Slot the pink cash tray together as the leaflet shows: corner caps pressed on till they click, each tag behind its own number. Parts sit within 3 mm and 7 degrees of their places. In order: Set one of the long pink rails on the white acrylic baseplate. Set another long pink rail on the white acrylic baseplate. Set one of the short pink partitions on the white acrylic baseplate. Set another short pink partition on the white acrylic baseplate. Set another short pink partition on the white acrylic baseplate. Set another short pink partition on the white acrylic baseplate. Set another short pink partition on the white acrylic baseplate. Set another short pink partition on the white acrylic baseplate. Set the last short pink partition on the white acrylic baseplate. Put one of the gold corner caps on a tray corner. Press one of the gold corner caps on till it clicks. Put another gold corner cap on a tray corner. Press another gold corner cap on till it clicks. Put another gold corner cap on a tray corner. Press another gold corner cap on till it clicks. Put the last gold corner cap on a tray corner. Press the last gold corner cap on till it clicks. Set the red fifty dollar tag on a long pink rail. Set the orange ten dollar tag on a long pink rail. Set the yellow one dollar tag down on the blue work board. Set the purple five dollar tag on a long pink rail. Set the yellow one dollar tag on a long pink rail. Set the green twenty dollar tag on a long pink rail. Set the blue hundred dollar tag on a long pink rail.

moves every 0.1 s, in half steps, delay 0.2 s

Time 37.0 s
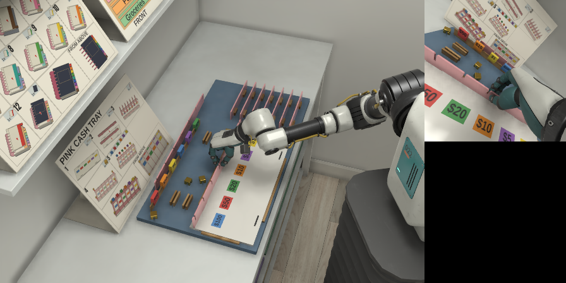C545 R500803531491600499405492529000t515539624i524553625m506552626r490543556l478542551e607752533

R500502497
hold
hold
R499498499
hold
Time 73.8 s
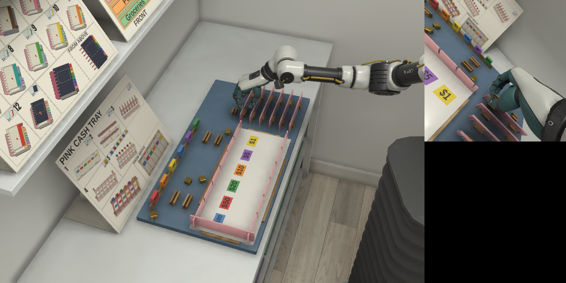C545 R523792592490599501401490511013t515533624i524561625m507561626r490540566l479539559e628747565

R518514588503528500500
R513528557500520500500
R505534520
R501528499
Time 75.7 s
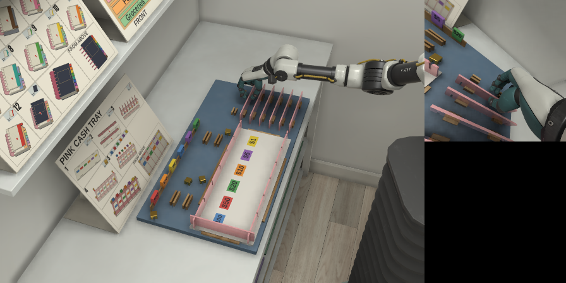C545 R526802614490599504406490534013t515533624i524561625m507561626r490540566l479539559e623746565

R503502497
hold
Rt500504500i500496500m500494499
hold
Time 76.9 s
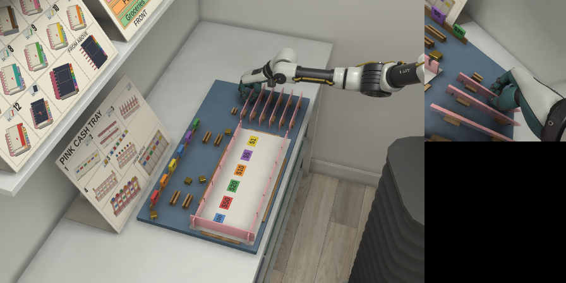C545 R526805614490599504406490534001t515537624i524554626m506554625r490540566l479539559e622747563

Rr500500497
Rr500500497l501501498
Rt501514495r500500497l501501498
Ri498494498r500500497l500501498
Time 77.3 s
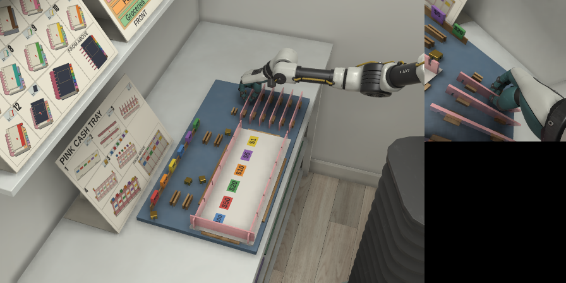C545 R526805614491599504406490534000t515539624i524554625m506554625r490540562l479539556e622747563

hold
R500492497r500501497l500500498
R501474499
R501448499l500501498
R502422493500498500500
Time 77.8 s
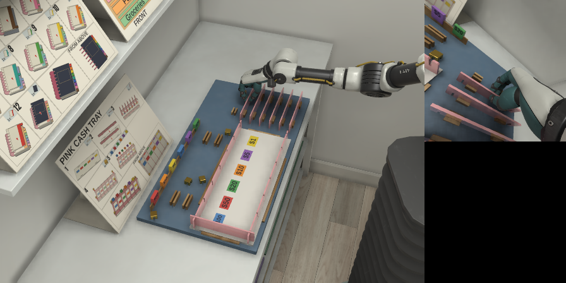C545 R526805614491599504406490534000t515539624i523554625m506554625r490540558l479541553e622747563

R499408479500494500500r499501499l500501499
R494428448500482500500
R488460412500470500500
R484484394499462499500i499493497r500502499
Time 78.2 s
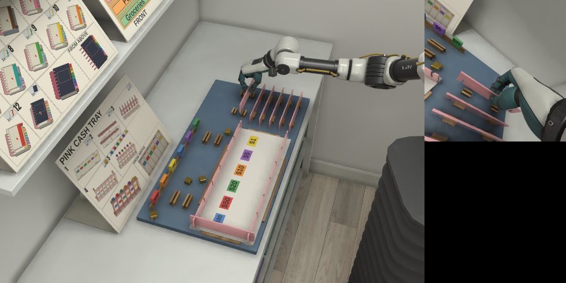C545 R526791612490599504406489532000t515539624i523554625m506554625r490541557l478542552e627742569

R484494391499460499500
R483496392499462501500
R483498392499462501500
R483496392500462500500
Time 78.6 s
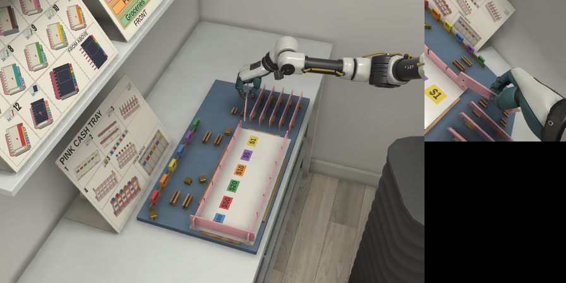C545 R523786592490599502401490507000t515539624i524553625m506554625r490543556l478542551e629744568

R484496391500462500500
R484496391500462500500
R484498391499462499500
R483496392497462500500
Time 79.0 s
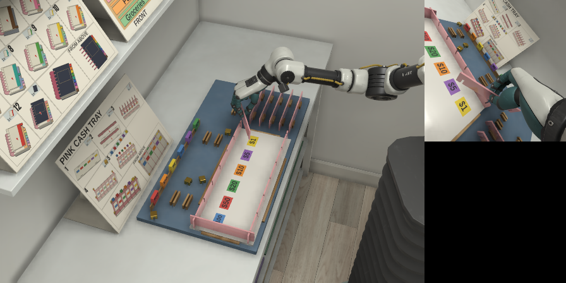C545 R519786569489599499403489480000t515539624i524553625m506554625r490543556l478542551e625750561

R484496394499462501500
R483496392500462500500
R484496394500462500500
R483496392500462500500
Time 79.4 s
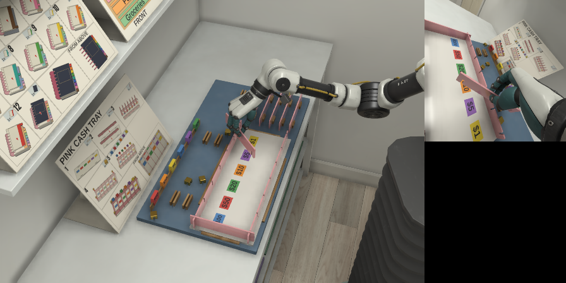C545 R515786546490599496412489453000t515539624i524553625m506554625r490543556l478542551e617757548

R484496394500462500500
R484496394500462500500
R484496394500462500500
R484496394500462500500
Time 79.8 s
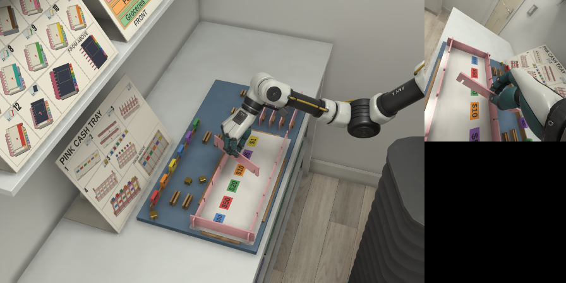C545 R512786526491599494427489433000t515539624i524553625m506554625r490543556l478542551e606760532

R486496392500464500500
R487502396500464500500
R487508405500466500500
R492520439500478500500
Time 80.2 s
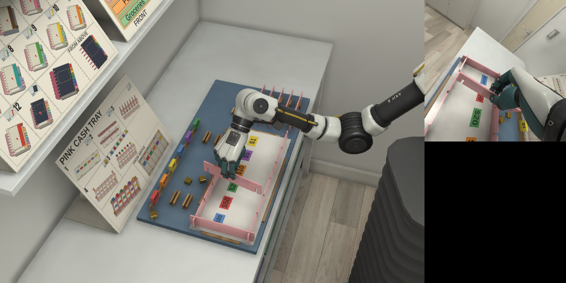C545 R508786500494599491451489413000t515539624i524553625m506554625r490543556l478542551e596758515

R498526472
R503520492
R503504497499500501500
hold
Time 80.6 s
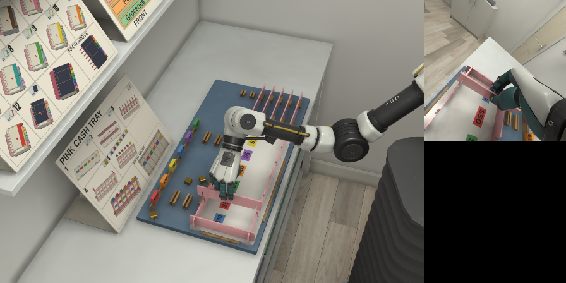C545 R506790487496599491467490406000t515539624i524553625m506554625r490543556l478542551e590754505

R501496499
hold
hold
hold
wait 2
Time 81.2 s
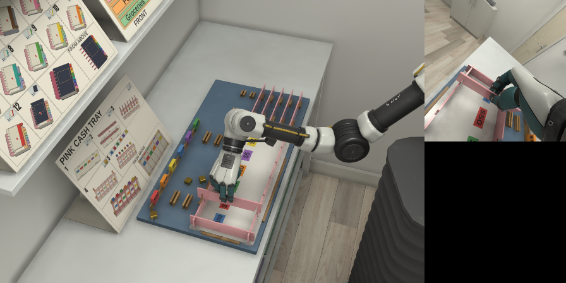C545 R506792486495599490467489406000t515539624i524553625m506554625r490543556l478542551e591754505

hold
R504498499501500499500
R504498499504500499500
R506500497504500499500
R506502497
R504506499
R501506499
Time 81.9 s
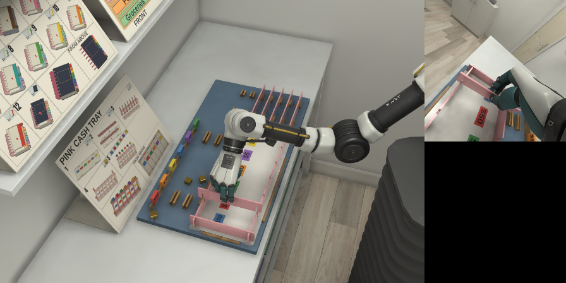C545 R506792487496600491467491406000t515539624i524553625m506554625r490543556l478542551e591755504

R501508499
R501508499
R503508497
R503508497
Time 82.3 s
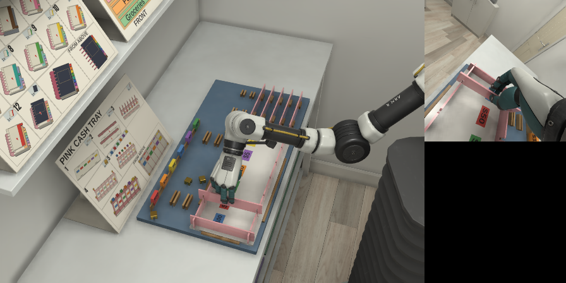C545 R506794487496600492467491406000t515539624i524553625m506554625r490543556l478542551e591755504

R503508497
R501508499
R501506499
R501506499
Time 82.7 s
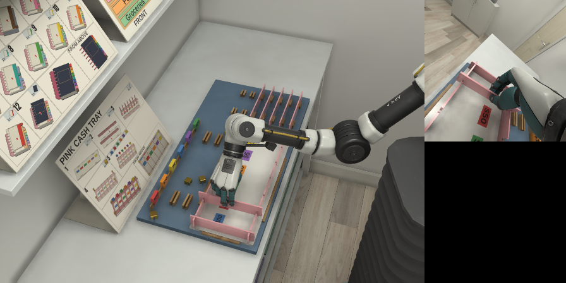C545 R506796487497600492467491406000t515539624i524553625m506554625r490543556l478542551e591755504

R501508499
R503508497
R503508497
R503508497
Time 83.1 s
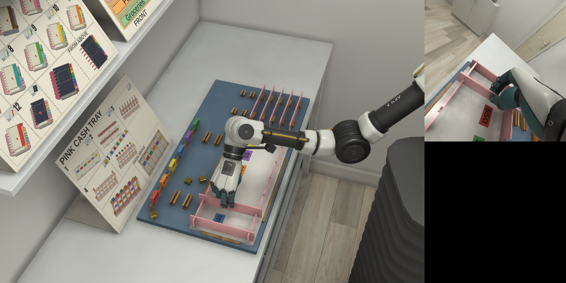C545 R506798487497600492467491406000t515539624i524553625m506554625r490543556l478542551e591755504

R504508499
R501510499
R501508499
R501506499
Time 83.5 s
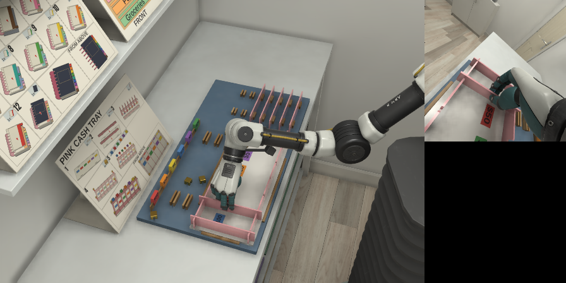C545 R507801486497600492467491406000t515539624i524553625m506554625r490543556l478542551e592755504

hold
hold
hold
R501500499t500507498i499496499m500496499
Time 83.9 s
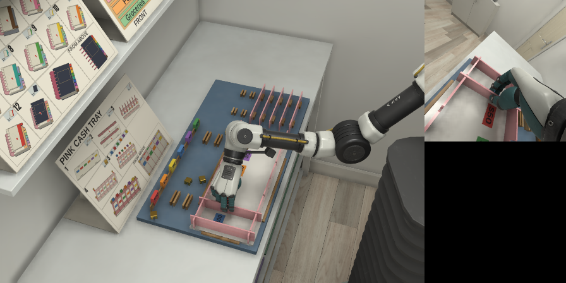C545 R506803486496600492467491406000t515539624i524553625m506554625r490543556l478542551e591755504

Rt500501500i500499500m500499500
Rt500498500i500502500m500502500
Rt500496500i500504500m500504500
Ri500504500m500504500
Ri500504500m500504500r500499501l500500501
Rt500498500m500503500r500498504l501498503
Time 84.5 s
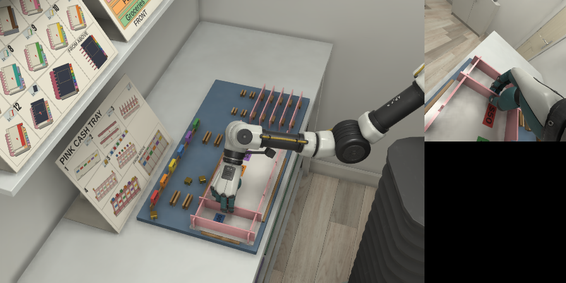C545 R506803487497600492467491406005t515536624i524557625m506557625r490543556l478542551e591755505

Ri500502500r500499503l500499503
R503486497r500498506l500498505
R503466497t500499500r500499504l500499503
R505446509500504500500r500500504l500500503
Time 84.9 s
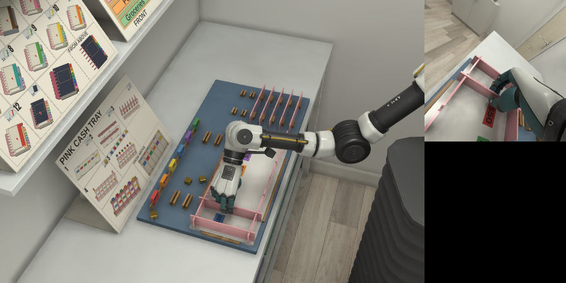C545 R506803487497600492467491406011t515534624i524560625m506560625r490542559l478540554e591755505

R509434533500512500500r500500502l501500502
R515440560500522500500r500500502
R521462583500530500500r500500502l501500501
R526484597500536500500r500500502l500500501
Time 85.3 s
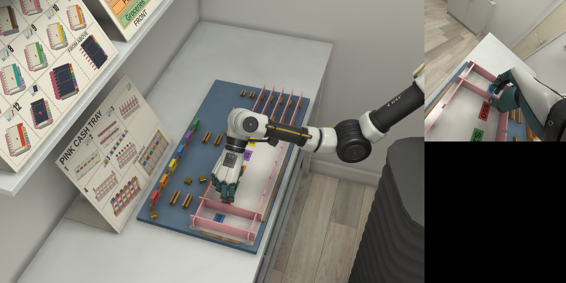C545 R507792491496600492461491408012t515533624i524560625m506560625r490541564l478539558e593756507

R527494601500538500500
R526496600500538500500
R524496598500536500500
R524496598500536500500
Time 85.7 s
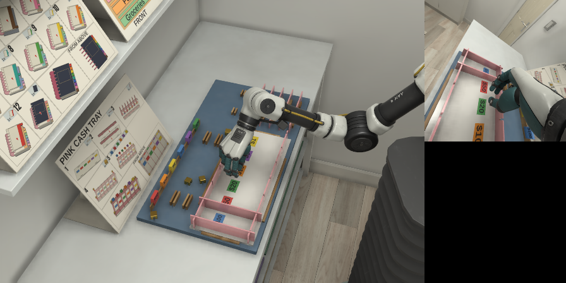C545 R512789510494600493441491420012t515533624i524560625m506560625r490541566l479539559e603761521

R526498600500538500500
R526498600500538500500
R526498597501536501500
R524496598501536501500
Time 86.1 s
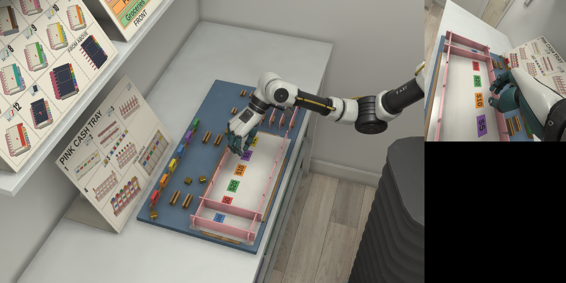C545 R517789532493600495421491439012t515533624i524560625m506560625r490541566l478539559e614761539

R526496600500538500500
R524496598500538500500
R524498598501538501500
R524498598501536501500
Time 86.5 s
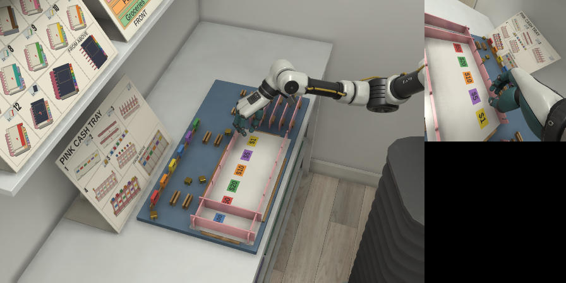C545 R523789556491600497406491466012t515533624i524560625m506560625r490541566l478539559e626755555

R524498598500536500500
R524496601500538500500
R523496600501538501500
R523498600503538500500
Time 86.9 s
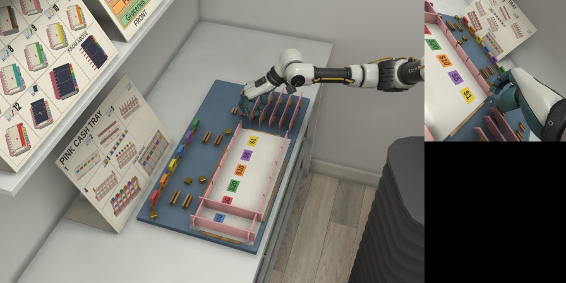C545 R528789578490600499401490493012t515533624i524560625m506560625r490541566l478539559e635746567

R524500598501536499500
R523508594501534501500
R520524585501532501500
R515538560501524499500
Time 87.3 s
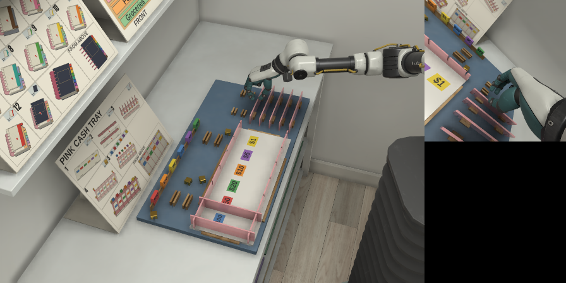C545 R533789600491600502403490520012t515533624i524560625m506560625r490541566l478539559e639738574

R506542527501512499500
R501534504
R500516494501500501500
hold
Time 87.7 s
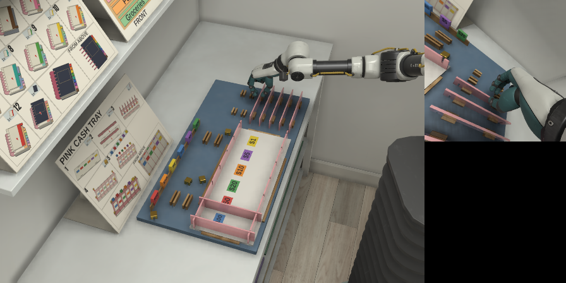C545 R535798611491600504406491534012t515533624i524560625m506560625r490541566l478539559e637741572

hold
hold
R499508496
R496522496499500501500
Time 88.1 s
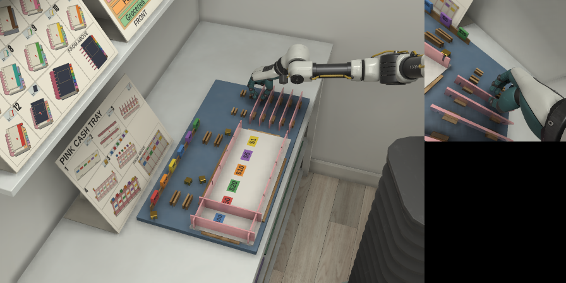C545 R535799611491599504406490534012t515533624i524560625m506560625r490541566l478539559e637742571

R496526496
R499522496
R500512497
hold
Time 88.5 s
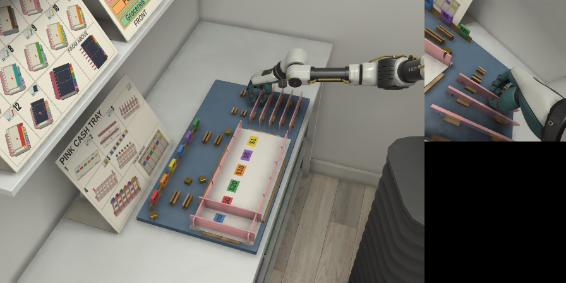C545 R534804611490599503407490534012t515533624i524560625m506560625r490541566l478539559e635745568

hold
Rt500504500i500496500m500495500
hold
Rt500504500i500495500m500495500
Rt500504500i500495500m500495500
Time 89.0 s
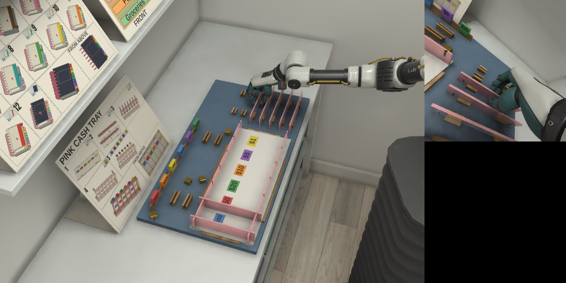C545 R534805611490599503407490534010t515534624i524559625m506559625r490541566l478539559e634746567

Ri500495500m500495500
Rt500501500i499499500m500499499
Rt501506498i499498499m500497498r500500499l500500499
Rt502512495i498496497m499495496r500500497l501500497
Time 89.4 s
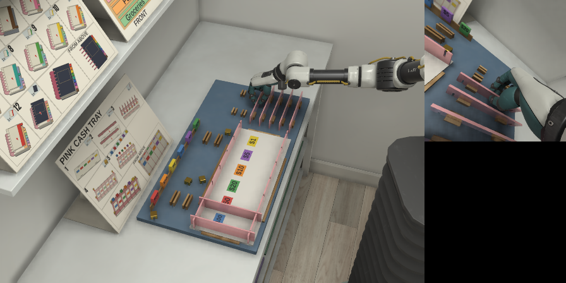C545 R534805611490599503407489534001t515537625i524554626m507554626r490541566l478539559e634746567

Rt502515494i498494497m499493496
Rr500500497l501501497
Ri499493498m500492497r500500497
Rr500500497l500500498
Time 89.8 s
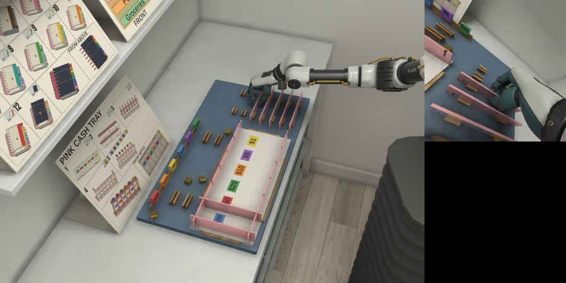C545 R534805611490599503407490534000t515539623i523554625m506554625r490541564l479539557e634746567

Rr500500497l500500498
R503492497
R503474497t501513495r500501497l500501498
R502452496
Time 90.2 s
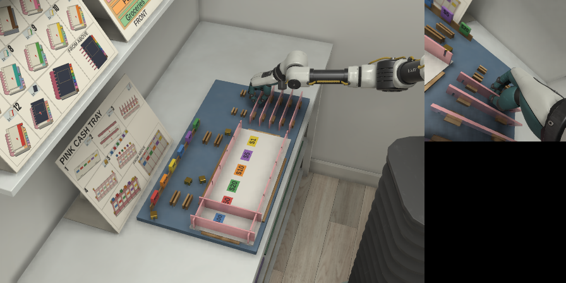C545 R534805611490599503407490534000t515539624i524553625m507553625r490540560l479540554e634746567

R499426487500496500500
R496412473500488500500r499501498l500501499
R491424447500478500500
R485448423500468500500
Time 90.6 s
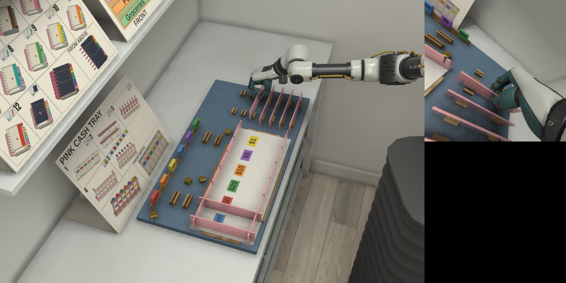C545 R534796610490599503406489533000t515539624i524553625m507553625r490541557l479541552e637741572

R482472412500464500500
R483486409500462500500
R483494409499462499500
R482496412499464499500
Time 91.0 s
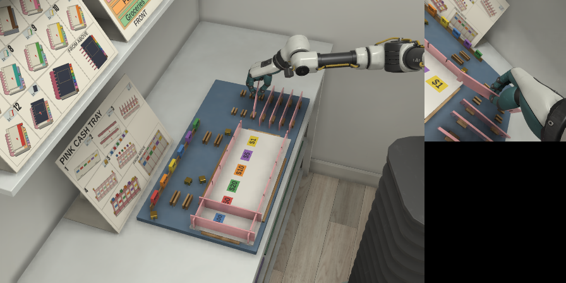C545 R532785596489599502401489513000t515539624i524553625m507553625r490542556l478542551e640735576

R481496410500464500500
R481496410500462500500
R483496409500462500500
R482496412497462500500
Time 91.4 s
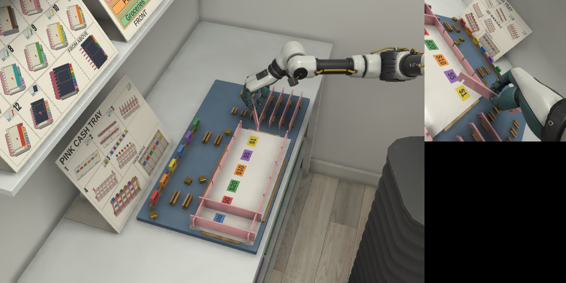C545 R528785577489599499402489486000t515539624i524553625m507553625r490542556l478542551e636742571

R482498412497462500500
R482498412500464500500
R483496409500464500500
R481496410500464500500
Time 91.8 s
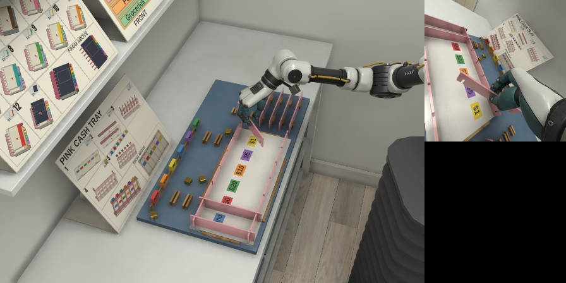C545 R524785558490599495410489458000t515539624i524553625m507553625r490542556l478542551e628750562

R482496412500464500500
R482496412500462500500
R482496412500462500500
R484496410500464500500
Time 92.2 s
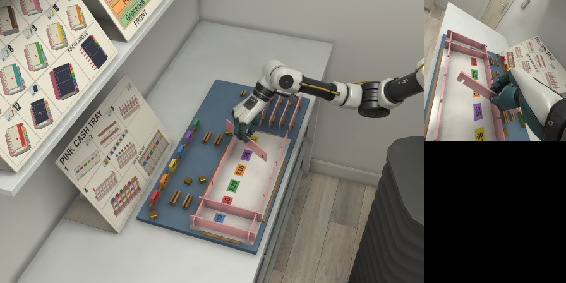C545 R520785541491599494422489438000t515539624i524553625m507553625r490542556l478542551e617757549

R484498410499464499500i499495498m498492496r500501500
R484502410499462499500
R482510415500464500500
R485518423501468501500
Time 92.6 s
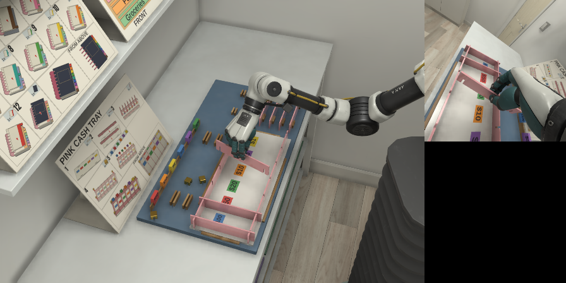C545 R516785520494599491445489417000t515539624i524553625m507553625r490542556l478542551e605759533

R492526445500478500500
R498530469500488500500
R502518490
R503504497
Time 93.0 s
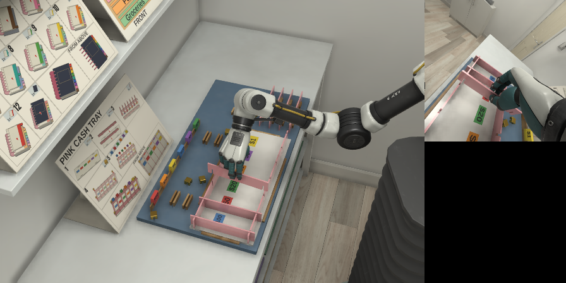C545 R513788505496599490464489407000t515539624i524554625m506553625r490543556l478542551e596757520

hold
hold
hold
Rt500513495m500493496
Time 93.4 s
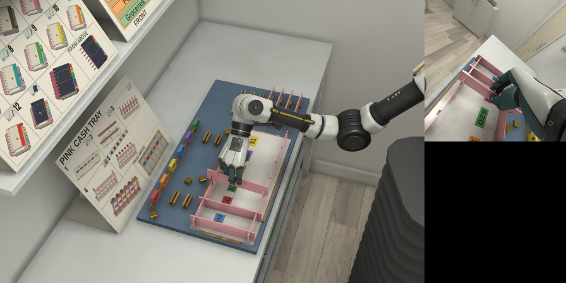C545 R512792503496599490467489406000t515539624i524554625m506553625r490543556l478542551e596758519

hold
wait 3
R501498499500498500500
R501498499500496500500
R503496497499496501500
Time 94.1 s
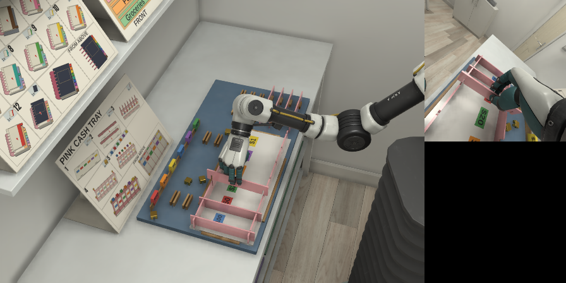C545 R512792503496599490467489406000t515539624i524553625m506553625r490543556l478542551e596758518

R503496497499496501500
hold
R503498500500496500500
R504500499
